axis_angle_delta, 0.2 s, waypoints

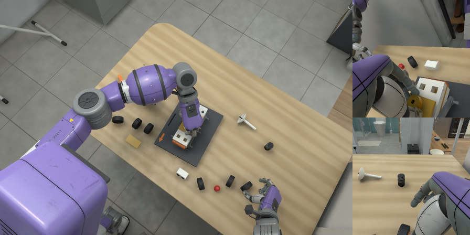R 509 -319 86, 17 48 -86, 94 -34 0, 38, tips 15 11 125, 15 83 126, 6 43 74, -10 40 66. L 546 -10 119, 0 0 -100, 60 80 0, 18, tips 14 -29 125, 24 -63 127, 7 -61 126, -10 -40 66. Base. Camera 271 -150 1058, 28 19 -94, 58 -82 0

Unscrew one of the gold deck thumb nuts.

right position: 0.0 0.0 0.0; gripper: 3.8; thumb: 0.0 0.0 0.0; index: 0.0 0.0 0.0; middle: 0.0 0.0 0.0; ring: 0.0 0.0 0.0
left position: 0.0 0.0 -0.1; rotation: 0.00 0.00 1.00 1.5; gripper: 0.3; thumb: 0.2 -0.9 -0.4; index: -0.1 0.8 -0.3; middle: -0.1 0.3 -0.3; ring: 0.0 -0.1 -0.2
base: 0.0 0.0 0.0
